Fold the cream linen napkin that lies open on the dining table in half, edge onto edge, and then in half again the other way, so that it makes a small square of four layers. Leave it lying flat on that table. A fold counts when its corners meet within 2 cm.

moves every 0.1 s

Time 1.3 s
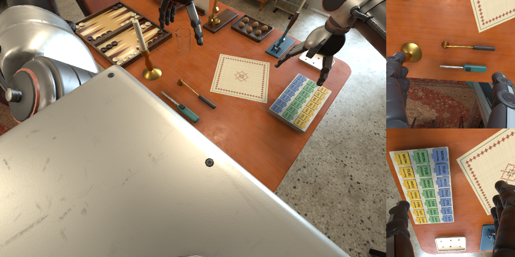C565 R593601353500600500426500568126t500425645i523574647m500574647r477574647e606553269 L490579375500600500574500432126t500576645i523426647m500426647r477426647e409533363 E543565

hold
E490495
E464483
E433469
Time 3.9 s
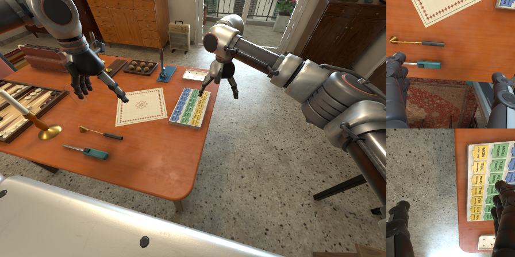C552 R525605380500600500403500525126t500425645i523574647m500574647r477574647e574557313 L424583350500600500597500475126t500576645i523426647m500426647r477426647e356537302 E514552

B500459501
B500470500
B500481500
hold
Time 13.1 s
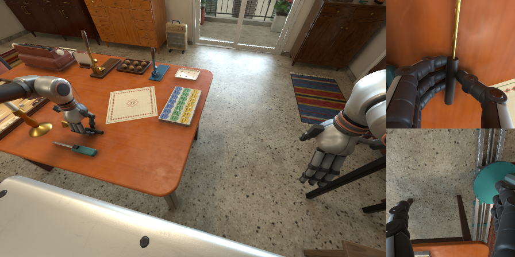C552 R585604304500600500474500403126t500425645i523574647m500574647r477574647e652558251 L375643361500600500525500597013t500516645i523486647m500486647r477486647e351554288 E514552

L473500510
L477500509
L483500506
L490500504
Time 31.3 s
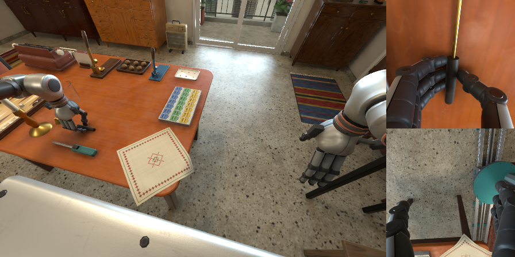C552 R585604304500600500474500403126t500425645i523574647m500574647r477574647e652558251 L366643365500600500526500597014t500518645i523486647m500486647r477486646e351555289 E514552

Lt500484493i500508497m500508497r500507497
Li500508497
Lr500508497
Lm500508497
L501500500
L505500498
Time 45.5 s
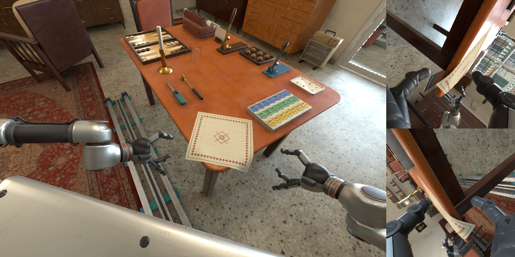C552 R583634315455550574491580441064t500458645i523603629m500540646r477603629e653576207 L474630328575550543521420556064t500543645i523397629m500460646r477397629e354567292 E514552

R488504497505497502500 L505504498504502496500e496521485
R484503497506497502500 L506504498505502495500e498525482
R481503496507498502500 L506506498505502494500e499526481
R480504495507498502500 L505506498505502494500e500524482
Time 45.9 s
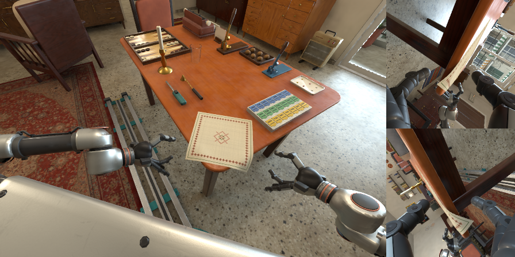C552 R576636313451542577491585448064t500458645i523603629m500540646r477603629e648587202 L477632327580541543517415550064t500543645i523397629m500460646r477397629e353578285 E514552

R479504495507497503500 L506506498505502494500e501523484
R479503496507497503500 L507506498504502495500e503522486
R479503496506498502500 L509507498504502496500e505522489
R483503497504499501500 L508507498503502497500
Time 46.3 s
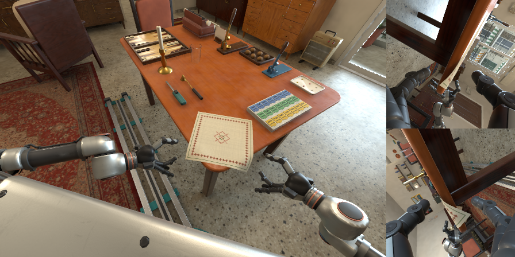C552 R567637311447532578490589456064t500458645i523603629m500540646r477603629e640601196 L480634326584532543512411543064t500543645i523397629m500460646r477397629e355587280 E514552

R490503499 L505505498
R495502500 L503503499500500499500
hold
hold
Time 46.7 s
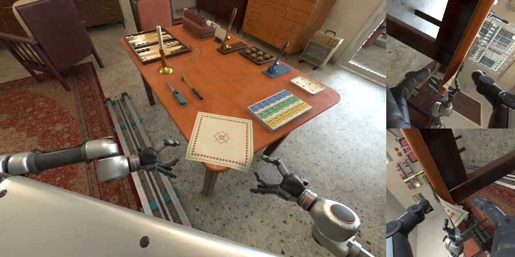C552 R564638311447531579490590458064t500458645i523603629m500540646r477603629e638604195 L482636325585530543511410542064t500543645i523397629m500460646r477397629e356590279 E514552

hold
R493500502500499501500t500503500m500497500 L508499499t500498500m500503500
R486500503t500505500m500495500 L515499497500499501500t500495500m500505500e509520497
R482500504 L519500496e512526495
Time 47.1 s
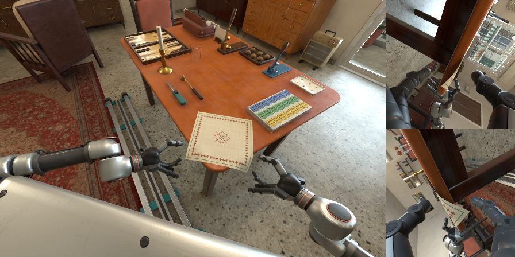C552 R561638312446530578489590458061t500459645i523603629m500538646r477603629e638605198 L485636325585531543511410542061t500541645i523397629m500462646r477397629e358594278 E514552

R480499504t500505500m500495500 L520500495500500500500t500495500m500505500e513526496
R482499504t500505500m500495500 L518499496t500495500m500505500e513523496
R486500503t500505500m500495500 L515500497t500495500m500505500e511520495
R490500502t500505500m500495500 L510500498t500495500m500505500e508514495
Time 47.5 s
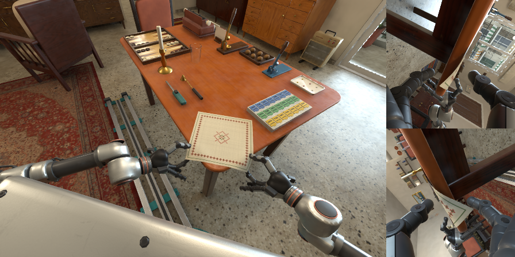C552 R553638313446530578489590458050t500465645i523603629m500532646r477603629e638606205 L493636323585531543511410542050t500536645i523397629m500468647r477397629e363605276 E514552

R495499501t500505500m500495500 L505500498t500495500m500505500e505508496
R498497500t500505500m500495500 L502499499t500494500m500505500e502504496
R500496499t500505500m500495500 L501498499t500494500m500505500e501503496
R500496497501500500500t500505500m500495500 L500497499t500494499m500505500e500502496
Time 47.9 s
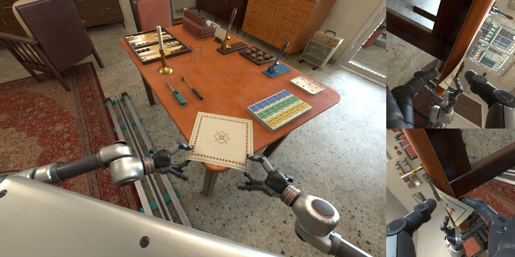C552 R552637313446530578489590457039t500470645i523603629m500527646r477603629e639606207 L494635323585531543511410542039t500530645i523397629m500473647r477397629e365607275 E514552

R500495496t500505500m500495500 L499497498t500494499m500505500e500502496
R500495495t500505500m500495500 L499498498t500494500m500505500e500502495
R500495495t500505500m500495500 L499498498t500495500m500505500e500502495
R500496495t500505500m500495500 L500498498t500495500m500505500e500502495
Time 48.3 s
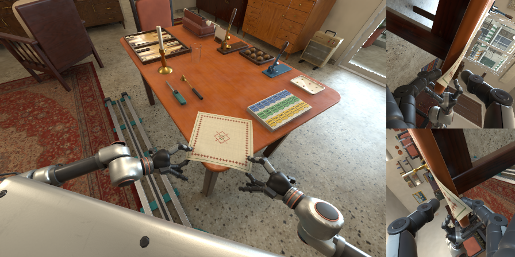C552 R552634311446530579489590458028t500475645i523603629m500521646r477603629e640605205 L494634322585531543511410542027t500524645i523397629m500479647r477397629e365608273 E514552

R500497495t500505500m500495500 L500498498t500495500m500505500e501503494
R501498495t500505500m500495500 L499499498t500495500m500505500e500502494
R501499495t500505500m500495500 L499500498t500495500m500505500e500502494
R500500495t500505500m500495500 L500500498t500495500m500505500e501503494
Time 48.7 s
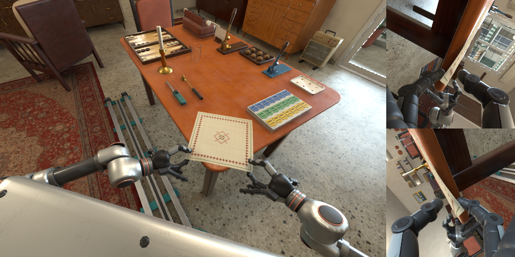C552 R552633309446530579489590458017t500480645i523603629m500516647r477603629e640604203 L494634321585531543511410542017t500519645i523397629m500485647r477397629e365609270 E514552

R500500495t500505500m500495500 L500500498t500495500m500505500e501503494
Rt500505500m500495500 Lt500495500m500505500
Rt500505500m500495500 Lt500495500m500505500
Rt500505500m500495500 Lt500495500m500505500
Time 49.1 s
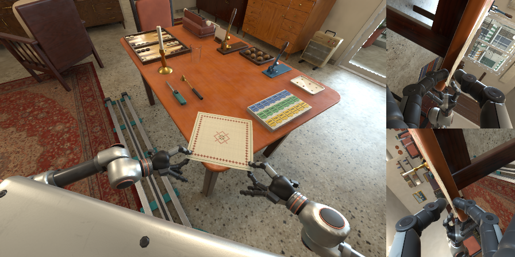C552 R552633308446530579489590458007t500486645i523603629m500510647r477603629e640603202 L494634321585531543511410542006t500514645i523397629m500490647r477397629e365610269 E514552

Rt500505500m500495500 Lt500495500m500505500
Rt500505500m500495500 Lt500495500m500504500
Rt500505500 Lt500495500m500505500
Rt500505500m500494500 Lt500494500m500507500
